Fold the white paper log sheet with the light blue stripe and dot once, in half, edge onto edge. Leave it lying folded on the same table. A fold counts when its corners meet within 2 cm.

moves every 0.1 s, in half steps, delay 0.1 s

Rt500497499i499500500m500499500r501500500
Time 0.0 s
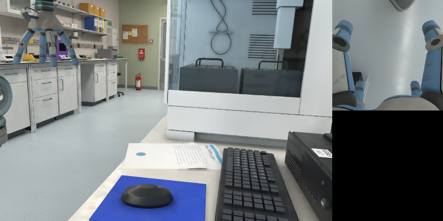C512 R400508488500600500445500584160t500407658i593500658m500593658r407500658e383462420

Rt500482490i500500499m500500499r497500498
Rt500477487i485500505m500485505r498500498
Rt500478486r499500498
Rt500482486i485500505m500485505r501500500
Rt500489490i490500502m500485503r504500500
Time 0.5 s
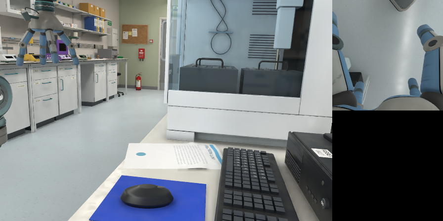C512 R400508488500600500445500584160t500383644i582500661m500582661r406500656e383462420

Rm500485503r505500501
Ri495500500m500485502
Rt500499499i495500500m500485501r505500501
Ri495500500m500485501r505500501
Ri495500500m500485500r505500501
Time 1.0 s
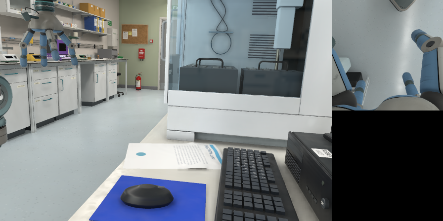C512 R400508488500600500445500584160t500375637i572500663m500561665r412500657e383462420

Ri495500500m500485500r505500501
Ri495500500m500485499r505500500
Ri495500499m500485498r504500500
R510502501500502500500i495500500m500485498r504500500
R524506503502504501500i495500499m500485497r505500500
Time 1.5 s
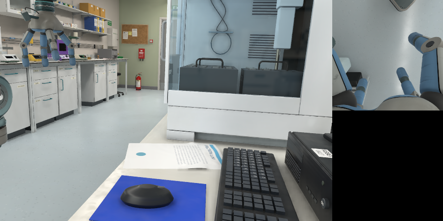C512 R401508488500600500445500584146t500375636i565500662m500540664r419500658e383462420

R549514504502508499500i495500499m500485496r505500500
R574520505502514499500m500486496r505500500
R593526503504518499500i495500499m500486495
R601528497505518497500i495500499m500486495
R602530489504516495500i495500499m500487495
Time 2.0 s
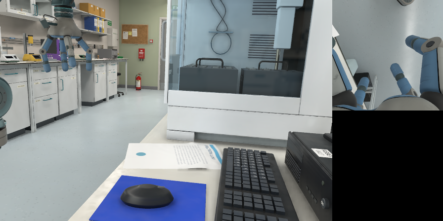C512 R418513489500600502455498589126t500375636i558500661m500520659r424500658e387462423

R601530482504516495500i495500499m500488495
R601530476503516497500i496500498m500489495
R599530469503516497500i496500498m500490495
R596532464504516495500i496500498
R594530459502516494500i495500498m500495498
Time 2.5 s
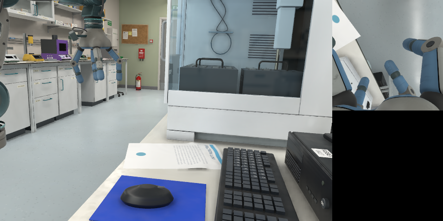C512 R445521483504600504469497595109t500375636i551500659m500503652r425500658e396463425

R591530454500514494500
R588532451500514494500
R585530446500514494500
R582530441500514494500
R578532436500514494500
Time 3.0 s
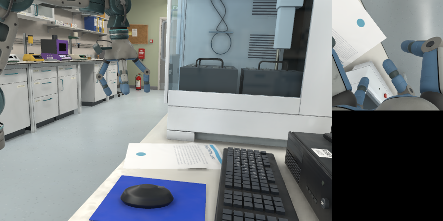C512 R469529471508600504481498598106t500375636i547500657m500499650r425500658e405466425

R573532432500514494500
R569530431497514495500
R567528430497512495500
R553524443499510496500
R534516458499506498500
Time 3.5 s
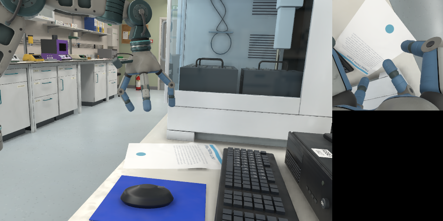C512 R488537453513599502493499600106t500375636i547500657m500499650r425500658e414469421

R517508478499504498500
R507504492
hold
hold
hold
hold
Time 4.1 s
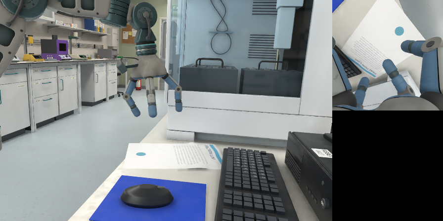C512 R492539448514599501496500600106t500375636i547500657m500499650r425500658e417470419

R511504493
R523510480
R544522463
R561532451499502502500
R568546447
R569556452501502502500
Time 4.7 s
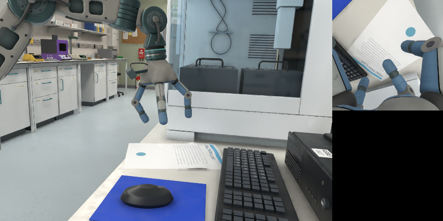C512 R501543441513599500496500600106t500375636i547500657m500499650r425500658e424474418

R564558461501502502500
R557560469501502504500
R548556481500500506500
R539552487500500508500
R525544495500500506500
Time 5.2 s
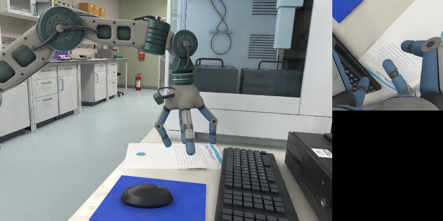C512 R516558432508600501497500600106t500375636i547500657m500499650r425500658e441489416

R511536497499500504500
R504526499
R502524501
R500522500
R500518500
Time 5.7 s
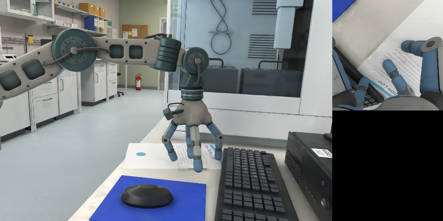C512 R520568431504600500497500600106t500375636i547500657m500499650r425500658e447498417

R500510500
hold
Ri500500502
Ri501500502
Ri513500501
Ri514500501
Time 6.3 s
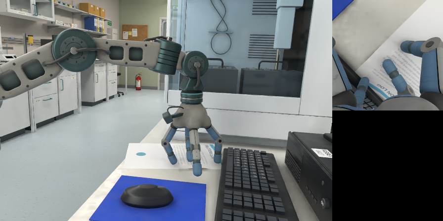C512 R519570431504600500497500600106t500375636i546500658m500499650r425500658e447499417

Ri514500501
Ri514500501
Ri514500500
Ri514500500
Ri514500500r500500499
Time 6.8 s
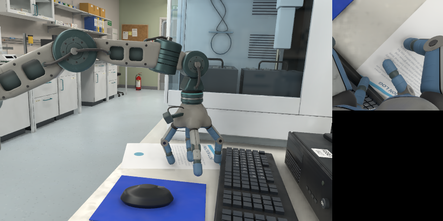C512 R520570431504600500497500600106t500375636i555500657m500499650r426500658e447499417

Ri514500500r499500499
Ri514500500r498500499
Ri514500499r497500499
Ri514500499r496500500
Ri514500498r495500500
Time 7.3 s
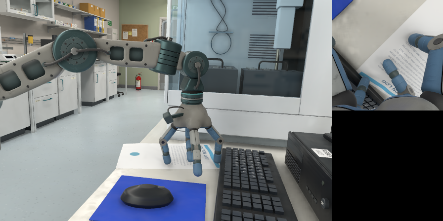C512 R520570431504600500497500600106t500375636i565500657m500499650r426500657e447499417

hold
Ri507500500
Ri504500501r498500501
Rr501500501
R502496501i504500501r503500501
R500482500r505500500
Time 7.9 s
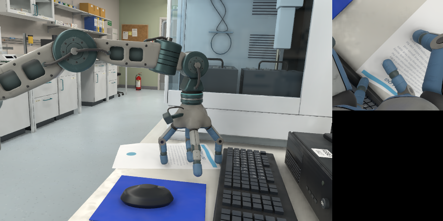C512 R520570431504600500497500600106t500375636i573500657m500499650r423500658e447499417

R488464505502500494500i505500500r503500499
R461446511502500488500i504500500r501500499e444414485
R434438518501500484500r499500499e413392482
R414440522499500481500e394394485
R402450527499500481500r499500500
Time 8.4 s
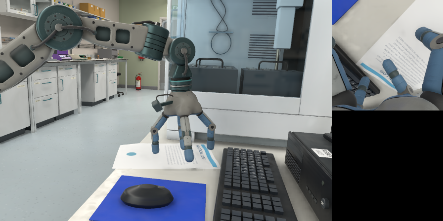C512 R513560433512599501497499600106t500375636i579500657m500499650r427500657e436484414

R397456530499500483500i501500500
R393464529499500483500
R391476530499500483500
R387484529499500483500
R388494525499500481500
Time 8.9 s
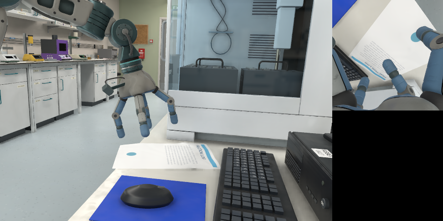C512 R486549441530595501497500600106t500375636i581500657m500499650r425500657e405465410

R389500523500500479500
R389502521500500479500e424500448
R401502516500500479500e448508449
R428504510498500485500e474510461
R456504508498500491500e494508477
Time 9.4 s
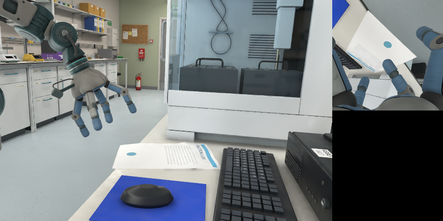C512 R458547446550587502497499600106t500375636i581500657m500499650r425500657e382463397

hold
R496500501
hold
hold
R502512499499504498500
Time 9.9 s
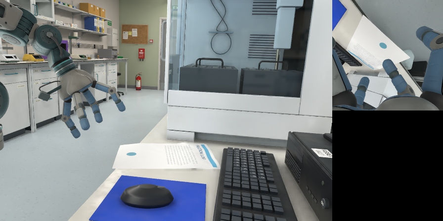C512 R452548447553585502497500600106t500375636i581500657m500499650r425500657e381464394

R504524499498508491500e515494519
R506540500500510485500e537488530
R509550498499512481500e546488549
R511562497498512479500e538498574
R514576502499510477500e529514605
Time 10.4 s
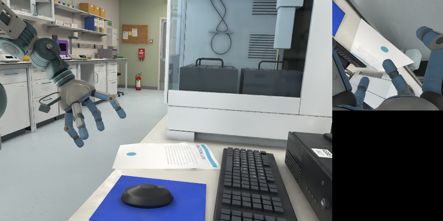C512 R454555447561579497505500600106t500375636i581500657m500499650r425500657e388462401

R515590500499506477500e521534625
R513594500498502479500e513558625
R515588500499500483500
R525566499501500490500
R535542500
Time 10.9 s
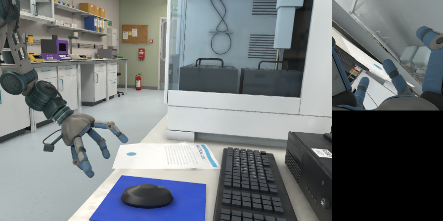C512 R458578447575565492510500600106t500375636i581500657m500499650r425500657e393473432

R542518500500500500500
R539502501
R527486502
R515472500
R507460498
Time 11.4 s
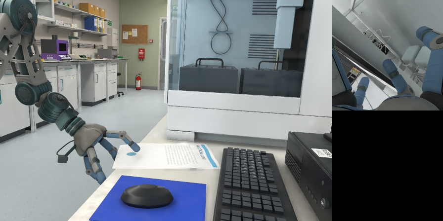C512 R468581447576564493510500600106t500375636i581500657m500499650r425500657e399476435

R504454499500498500500
R506454500500490500500
R509458498500482500500
R509468498500482500500
R507478498501486498500e493498441
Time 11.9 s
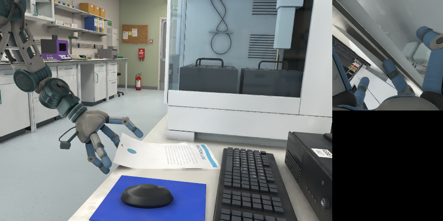C512 R469571447576564498503500600106t500375636i581500657m500499650r425500657e397470424

R504488501501492498500
hold
hold
R500502500
hold
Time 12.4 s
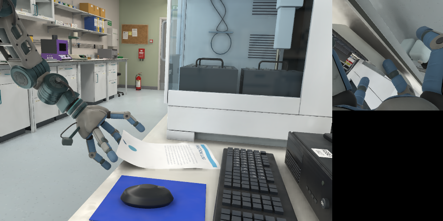C512 R470568447577564503496500600106t500375636i581500657m500499650r425500657e396469416

hold
R500502500
hold
hold
hold
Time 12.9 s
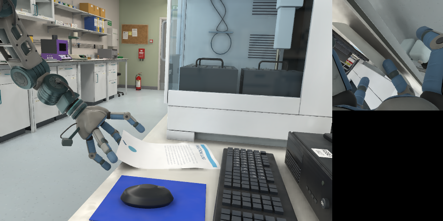C512 R470568447577564503496500600106t500375636i581500657m500499650r425500657e396470417

Ri502500500r512500501
Rr515500501
Rr505500503
Rr505500503
Rr505500503
Rr508500502
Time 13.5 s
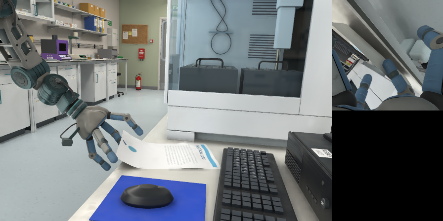C512 R470568447577564503496500600106t500375636i583500657m500499650r435500660e396470417

Rr510500501
Rr510500501
Rr510500501
Rr510500501
Rr510500500
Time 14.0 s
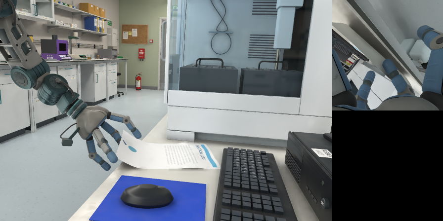C512 R470568447577564503496500600106t500375636i583500657m500499650r448500662e396470417

Rr511500500
Rr511500499
Rr510500499
Rr510500499
R500498500r510500499
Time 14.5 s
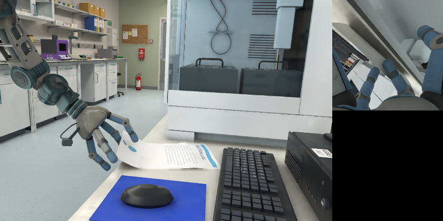C512 R470568447577564503496500600106t500375636i583500657m500499650r462500662e396470417

Rr510500499
Rr510500498
Rr510500498
Rr510500498
R500502500r510500498
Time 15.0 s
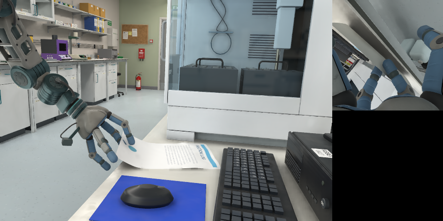C512 R470568447577564503496500600106t500375636i583500657m500499650r476500660e396470416

Rr510500497e503496505
Rr510500496e503494509
Rr511500496e506490514
Re508488521
Re510486524
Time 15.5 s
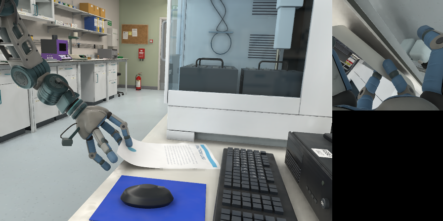C512 R470568447577564503496500600106t500375636i583500657m500499650r484500659e397469418

Re510486524
Re510488524
Re510488524
Re510488524
Re510488524
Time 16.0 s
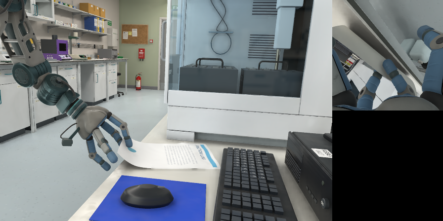C512 R470568447577564503496500600106t500375636i583500657m500500650r485500659e399465425

Re510490524
Re508492521
Re507492519
Re506492516
Re506494514
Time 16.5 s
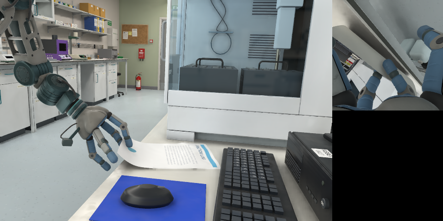C512 R470568447577564503496500600106t500375636i583500657m500500650r485500659e401463431

Re505494512
Re505496510
Re505496510
Re505496512
Re505496512
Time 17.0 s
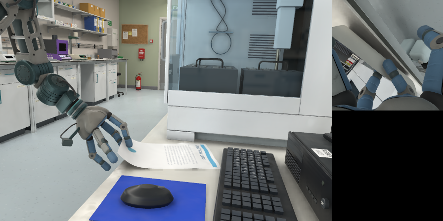C512 R470568447577564503496500600106t500375636i583500657m500500650r485500659e402462435

Re503496509
Re503498505
Re503498503
R500498500e503494505
Re502494507
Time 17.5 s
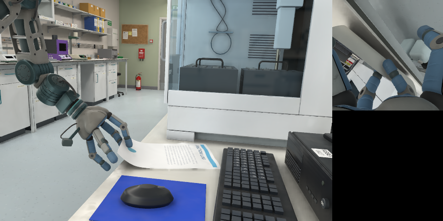C512 R470568447577564503496500600106t500375636i583500657m500500650r485500659e403462437

Re503498505
Re501498502
Re502498501
Re501498502
Re501498502
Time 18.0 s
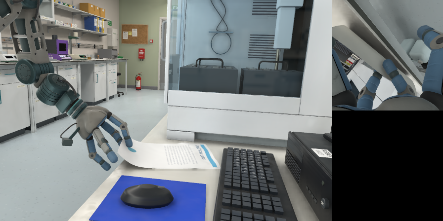C512 R470568447577564503496500600106t500375636i583500657m500500650r485500659e403461438

Re501498502
hold
hold
R508486500500500506500
R519470499498500512500
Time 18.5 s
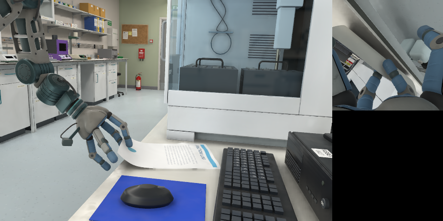C512 R470568447576564503496500600106t500375636i583500657m500500650r485500659e404459437

R534456500499500523500
R546450501499500531500
R552452501500500535500
R549460502499500537500
R547466504499498537500
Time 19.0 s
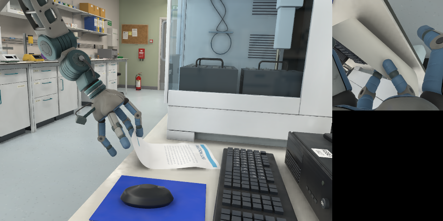C512 R481557447559581502497500600106t500375636i583500657m500500650r485500659e412447418

R545472503499498537500
R542480500499500537500
R540486499501500538500
R540490499501500538500
R542494500499500537500
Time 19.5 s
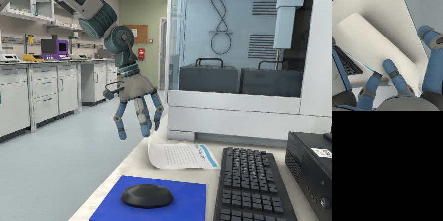C512 R490552448531595501496500600106t500375636i583500657m500500650r485500659e421449415

R543498502499500537500
R543502502498500533500
R535504500499500525500
R523504501501500517500
R511502499
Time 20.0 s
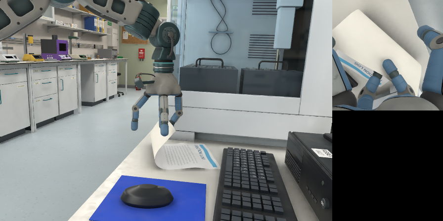C512 R500551448498600500496500600106t500375636i583500657m500499650r485500659e440465420

hold
hold
hold
hold
hold
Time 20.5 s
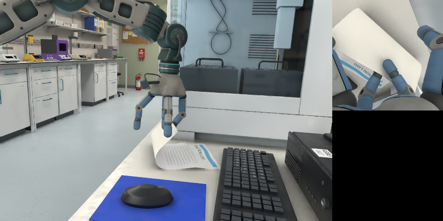C512 R501552448497600500496500600106t500375636i583500657m500499650r485500659e440465420

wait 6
R516500501500498500500
R533502502499494498500
R556510502500492494500
R572514505501492490500
R576520504502494488500
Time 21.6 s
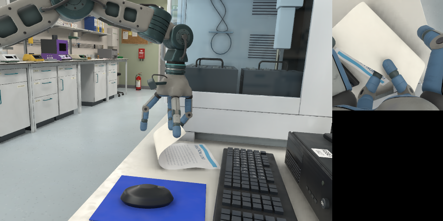C512 R508552449499600500492500600106t500375636i583500657m500499650r485500659e444471422

R569524506500496485500
R557528505500498485500
R544532505500500485500
R529534502500500485500
R514532502502500486500
